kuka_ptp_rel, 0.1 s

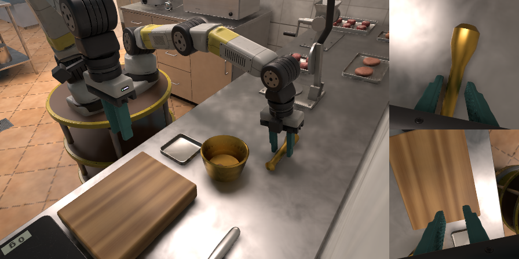R joints 23 19 12 86 -14 73 -97, 581 -321 212, 0 0 -100, -100 0 0, 31. L joints -15 71 -15 30 -1 73 100, 843 49 26, 15 8 -98, 99 0 15, 38. Camera 1033 -568 578, -53 59 -61, 77 64 -4

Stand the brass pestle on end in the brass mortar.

L: PTP_REL {A1 0.08, A2 0.31, A3 0.01, A4 -0.44, A5 0.02, A6 0.12, A7 -0.01}
